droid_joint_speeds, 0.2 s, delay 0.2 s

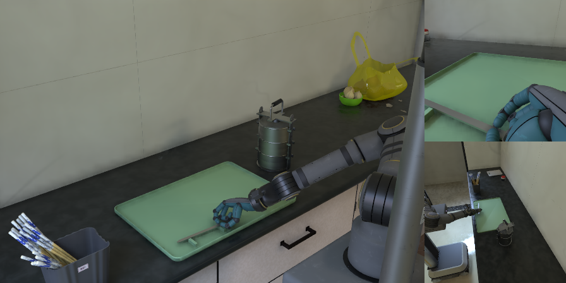R joints 70 79 62 121 32 -8 -64, 482 94 14, 1 71 -71, 100 -1 0, 0, tips 15 35 89, 15 53 91, 5 37 54. Torso joints 590. Base. Camera -385 852 819, 69 -58 -43, -65 -76 -1

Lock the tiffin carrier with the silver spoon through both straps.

[0.06, -0.12, 0.05, 0.05, 0.08, 0.12, 0.07, 1.00, 0.000, 0.000, 0.000, 0.000, 0.000, 0.000, 0.000, 0.000, 0.000, 0.000, 0.000, 0.000, 0.00]
